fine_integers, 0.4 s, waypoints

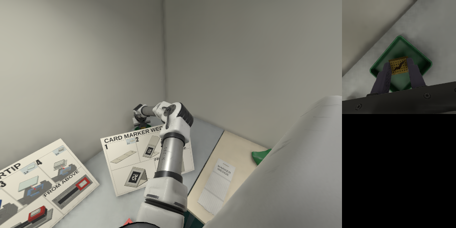R 898 -264 42, 38 -10 -92, -26 -97 0, 31. Base. Head -36 39. Camera 240 -50 688, 63 -46 -63, -59 -81 0
89772,-26412,4224,29999,-3922,6133,3101,0,0,0,-6282,6787

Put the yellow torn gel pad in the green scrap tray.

89758,-26427,2440,29988,-3923,6150,4701,-21,13,0,-6277,6787
